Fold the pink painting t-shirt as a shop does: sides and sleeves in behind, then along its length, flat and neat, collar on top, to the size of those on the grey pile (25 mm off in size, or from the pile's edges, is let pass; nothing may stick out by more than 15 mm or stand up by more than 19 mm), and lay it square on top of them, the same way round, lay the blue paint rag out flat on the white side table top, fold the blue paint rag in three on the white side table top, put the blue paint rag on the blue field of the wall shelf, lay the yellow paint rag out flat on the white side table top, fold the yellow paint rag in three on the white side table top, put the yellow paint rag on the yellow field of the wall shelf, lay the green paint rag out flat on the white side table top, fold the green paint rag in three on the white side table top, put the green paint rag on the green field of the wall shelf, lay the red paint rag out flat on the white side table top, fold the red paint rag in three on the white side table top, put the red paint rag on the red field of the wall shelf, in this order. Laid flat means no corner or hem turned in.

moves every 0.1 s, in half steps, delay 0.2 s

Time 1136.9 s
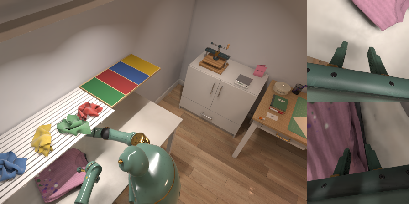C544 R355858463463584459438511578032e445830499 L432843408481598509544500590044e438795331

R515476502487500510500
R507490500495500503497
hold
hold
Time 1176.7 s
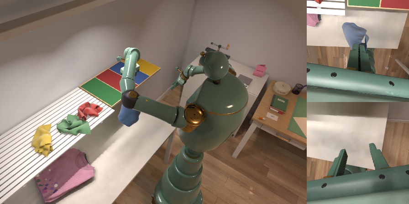C544 R562781582445583507525508597049e663737595 L482718515490599510572500569001e491681439

R440498453499480529500
R440498453499480529500
R443498453500480526500
R443496453500480526500
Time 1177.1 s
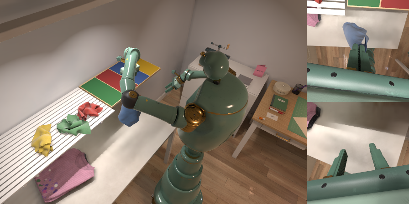C544 R549781572429571497508512599049e658746591 L482718515490599510572500569001e491681439

R443496453501480528500
R445496449501480528500
R448496450500480526500
R449496452500480526500
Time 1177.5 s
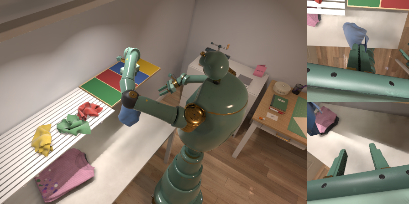C544 R536780561418556486490511599049e652755586 L482718515490599510572500569001e491681439

R447496453498480527500
R446496451498480527500
R448496450500480526500
R448494450501478528500
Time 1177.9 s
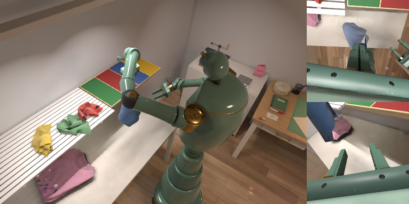C544 R522780549412536471471508596049e641760582 L482718515490599510572500569001e491681439

R450494453500480526500
R458498467500486519500
R473500479500490514500
R486500490
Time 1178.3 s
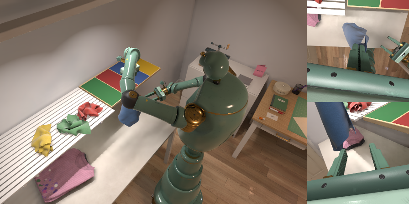C544 R512779540411521459459502591049e631758585 L482718515490599510572500569001e491681439

hold
hold
hold
hold
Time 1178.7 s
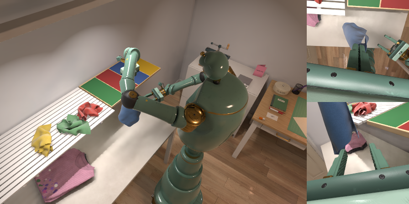C544 R510779538412517456456500590049e624753588 L482718515490599510572500569001e491681439

hold
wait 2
R491500494501500502503
R481504488499500503492
R467508481498498504500
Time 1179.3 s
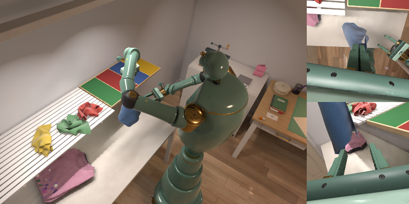C544 R509779538412517456456500590050e623754587 L482718515490599510572500569001e491681439

R457508477498500504488
R452508476498500504500
R451510474498500504496
R453510473499500506500
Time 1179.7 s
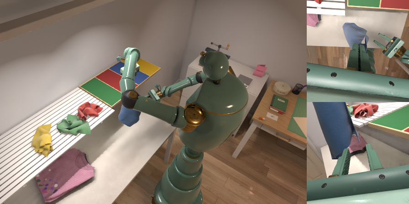C544 R500781533411513455455500589035e613753584 L482719515490599510572500569001e491681439

R453510473
R453508473
R455506474
R466504479
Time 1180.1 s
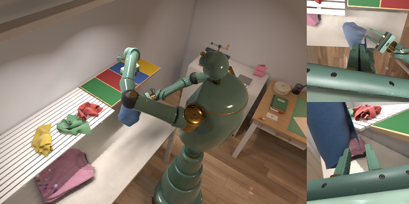C544 R490783528411511455455499589031e604753580 L482718515490599510572500569001e491681439

R477500486
R489500493
hold
hold
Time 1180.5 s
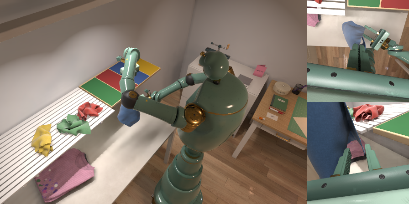C544 R483784524411511455455499589031e596752575 L482719515490599510572500569001e491681439

hold
hold
hold
R501500502e496492505
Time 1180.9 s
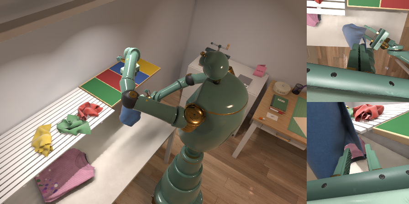C544 R483784524411511455455499589031e595752574 L482719515490599510572500569001e491681439

hold
hold
R502500499
hold
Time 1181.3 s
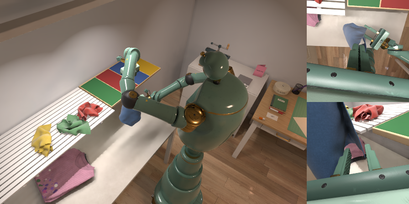C544 R483784524411511455455499589031e594751575 L482719515490599510572500569001e491681439

hold
hold
hold
hold
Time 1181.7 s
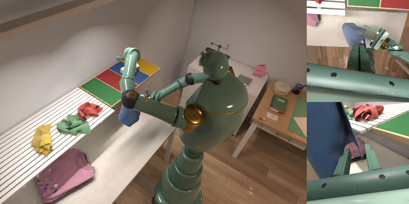C544 R483784524411511455455499589031e595751575 L482718515490599510572500569001e491681439

hold
hold
hold
hold
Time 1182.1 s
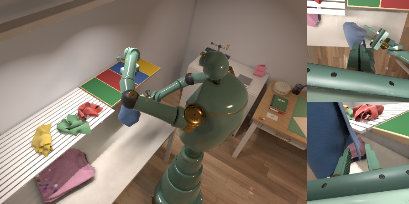C544 R483784524411511455455499589031e595751575 L482719515490599510572500569001e491681439

hold
hold
hold
hold
hold
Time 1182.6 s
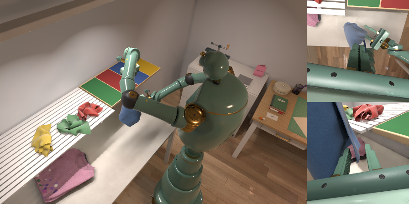C544 R483784524411511455455499589031e595751575 L482719515490599510572500569001e491681439

hold
hold
hold
hold
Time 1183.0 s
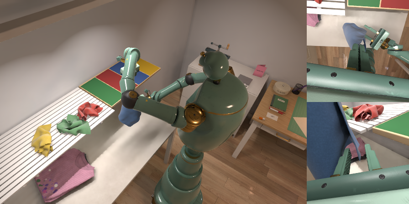C544 R483784524411511455455499589031e595751575 L482719515490599510572500569001e491681439

hold
hold
hold
hold
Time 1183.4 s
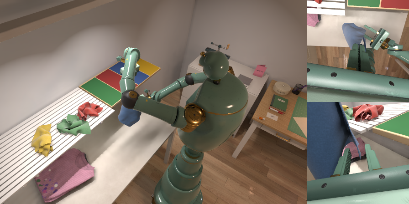C544 R483784524411511455455499589031e595751575 L482719515490599510572500569001e491681439

R500500500498500501482
hold
R502498499
hold
hold
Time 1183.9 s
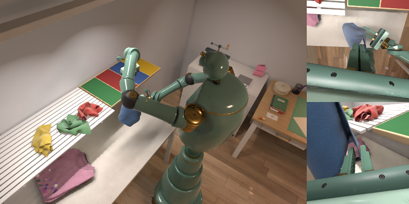C544 R483784524411510455455500589013e594751575 L482719515490599510572500569001e491681439

R500498500500500500494
R500500500500500500494
R500500500500500500495
hold
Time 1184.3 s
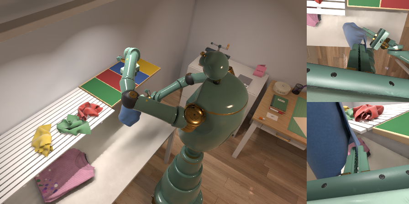C544 R483784524411510455455500589004e594751575 L482718515490599510572500569001e491681439

R502498499
hold
hold
hold
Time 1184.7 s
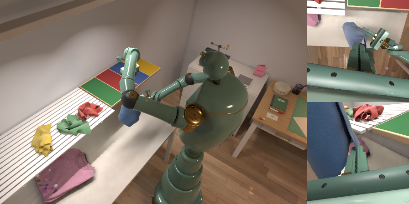C544 R483784524411510455455500589002e594751575 L482719515490599510572500569001e491681439

hold
hold
R511502510504500495500 L501506497503504501500
R520506521507498489500 L501516494507508503500
R532510532512496481500 L504528491509512504500
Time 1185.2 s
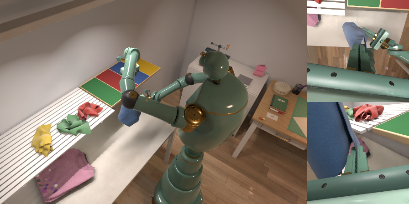C544 R484784525411512456455499589002e596751576 L482719515490599511573500568001e491682439

R540510541516496476500 L506536491512516504500
R546512547519494474500 L506542491512518504500
R547510546518494472500 L505542492513518506500
R545510545518494472500 L503546493515518505500
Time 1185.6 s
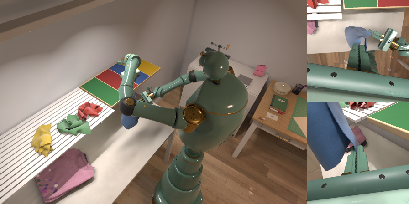C544 R492787533416531455452497588002e603748584 L483727513488597520580497560001e489690432

R543510542516494473500 L503548493515518505500
R543508542518494472500 L506552494513518506500
R544504541518496472500 L508554495513518506500
R543502539518496472500 L510554496514520503500
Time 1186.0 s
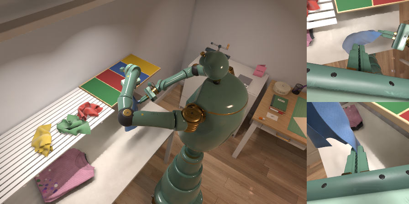C544 R502789543426553458449496586002e606738593 L483738512487594532588495548001e488701424

R541500540518494472500 L509552499515520505500
R540498538518494472500 L508554502513518506500
R539498537518494472500 L511558503513518506500
R538498538518494472500 L512560504515518505500
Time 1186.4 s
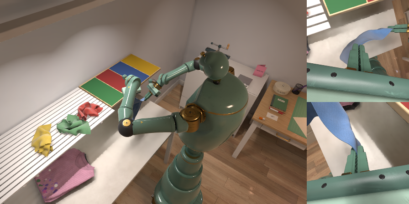C544 R511789552440572464445496583002e608728598 L485750512489590543594495534001e489711417

R537498536518494472500 L512560504515518505500
R535496533518496472500 L514560503513518506500
R533494531520496471500 L515562505513518506500
R531492528520494471500 L515562509515518505500
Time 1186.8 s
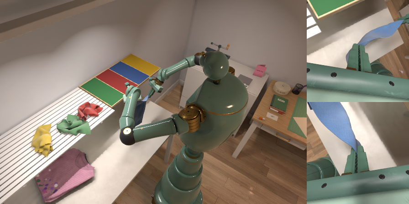C544 R518789559455585472442496581002e608722599 L487762513492585552597496522001e491719413

R530492526517494471500 L515566512515518505500
R530494526517496471500 L516568514515518505500
R528492525518496472500 L518564514513516506500
R523492521515496479500 L516550511509514504500
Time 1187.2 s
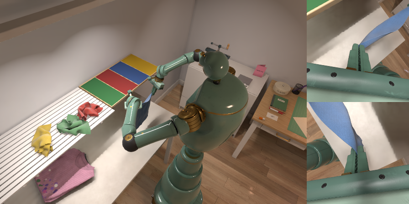C544 R525787565475595482438498579002e604714600 L490776515497579561600498508001e494728410

R517494516510498486500 L512534509507510503500
R509496506505498492500 L508516505
R504498502
hold
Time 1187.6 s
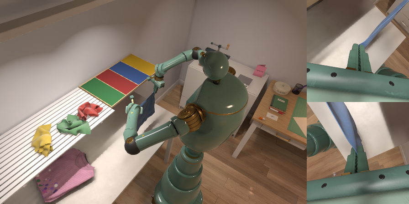C544 R530786569488599491436499577002e601709598 L493786517500575567600501499001e497735410

hold
hold
hold
hold
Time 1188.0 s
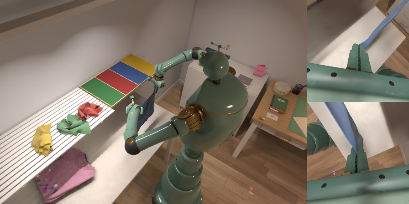C544 R530786569489599491436500577002e600709598 L493786517500575567600501499001e497735410

hold
hold
hold
hold
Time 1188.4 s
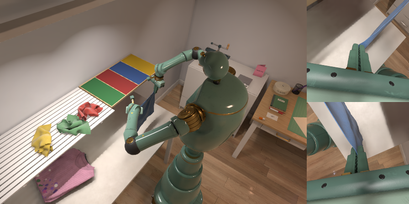C544 R530786570489599491436500577002e600709598 L493786517500575567600501499001e497735410

hold
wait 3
B497500500
B488500500
B475500500
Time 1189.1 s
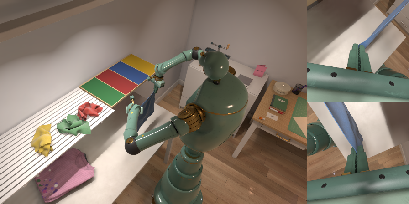C544 R530786570489599491436500577002e600709598 L493786517500575567600501499001e497735410

L508496495 B463499500
B452499500
B445500500
B440500499
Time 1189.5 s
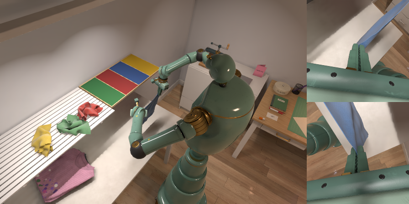C544 R543786561489599491436500577002e613709589 L506786509500575567600501499001e510735401

B440500499
B440500500
B445500500
R498500501 B451500500
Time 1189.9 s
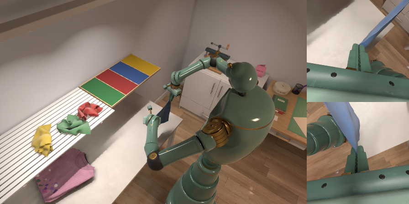C544 R564786545489599491436500577002e634709574 L528786493500575567600501499001e531735386

B463500500
B474500500
B488500500
hold
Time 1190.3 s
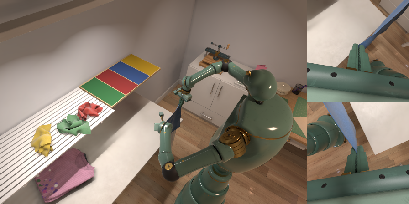C544 R579786535489599491436499577002e648709564 L542786483500574567600501499001e545735376

hold
hold
hold
hold
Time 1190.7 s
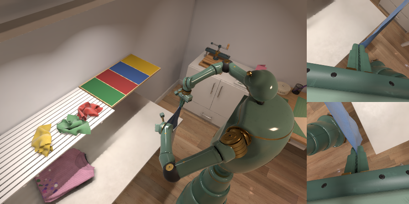C544 R578786535489599491436500577002e649709563 L541786483501575566600500499001e546735375

hold
hold
hold
R502500499 L502500499
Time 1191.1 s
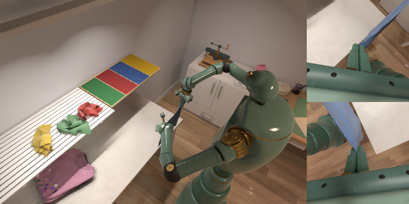C544 R578786535489599491436500577002e649709563 L542786483500575567600501499001e546735375

R502506499e501514502 L502506499e500510500
R502516499e503528501 L502516499e502522499
R500526500e504536502 L500526500e502530499
R500532500e501542502 L500532500e500536500
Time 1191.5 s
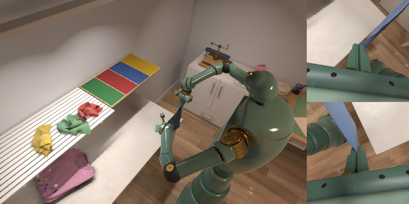C544 R578788535489599491436500577002e649712564 L542788483500575566600501499001e546737375

R500540500e501550502 L502540499e500544500
R500546500e501556502 L502548499e500550500
R502554499e501558502 L500554500e503552501
R502548499e501552502 L500546500e501548502
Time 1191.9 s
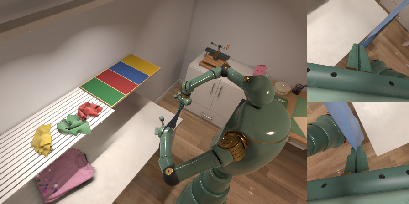C544 R578795535489599491436500577002e649719564 L542796483500575566600501499001e546744375

R500540500e499546503 L500538500e500542500
R500538500e499544503 L502538499e498540501
R502540499e499546503 L502542499e498542501
R502540499e499544503 L500540500e497542499
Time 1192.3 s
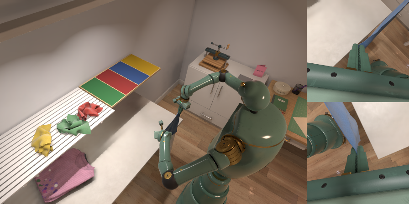C544 R578807535489599491436500577002e649733564 L542807483500575567600501499001e546757375

R502540499e499544503 L500540500e497544499
R500538500e500544504 L500540500e497544499
R500542500e498548504 L502542499e497544499
R500544500e498548504 L502542499e497546499
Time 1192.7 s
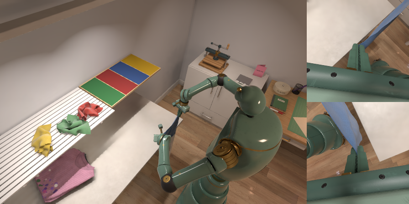C544 R578815535489599491436500577002e649741565 L542815483500575567600501499001e546764375

R502544499e499548506 L500544500e498546501
R502542499e499546506 L500542500e498546501
R500538500e499544506 L500536500e497542499
R500538500e499544506 L502540499e496542500
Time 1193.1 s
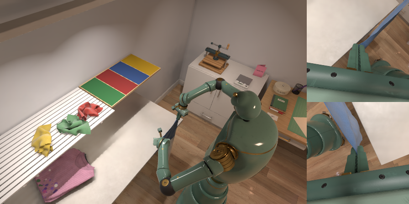C544 R578825535489599491436500577002e649751566 L542825483500575567600501499001e545774375

R502542499e499546506 L502542499e496544500
R500542500e497548507 L502542499e496546500
R500540500499500498500e497548507 L500542500e496546500
R502542499e497546507 L500542500e496546500
